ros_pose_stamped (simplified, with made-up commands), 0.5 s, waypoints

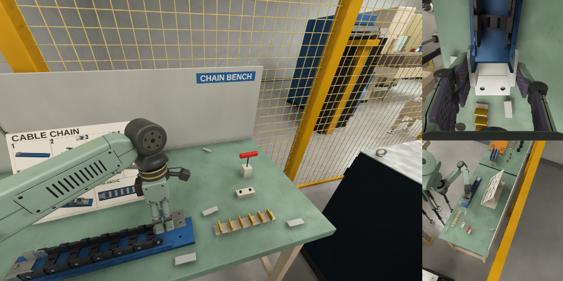R 531 4 93, -11 0 -99, 99 -5 -11, 56. Base. Head -20 31. Camera 240 -31 502, 80 -29 -52, -34 -94 0
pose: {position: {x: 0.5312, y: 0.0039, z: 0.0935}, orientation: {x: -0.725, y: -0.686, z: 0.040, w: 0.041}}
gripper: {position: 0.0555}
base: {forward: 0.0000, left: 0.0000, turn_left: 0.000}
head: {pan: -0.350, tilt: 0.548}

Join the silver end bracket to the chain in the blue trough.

pose: {position: {x: 0.5271, y: 0.0105, z: 0.0834}, orientation: {x: -0.743, y: -0.667, z: 0.041, w: 0.046}}
gripper: {position: 0.0453}
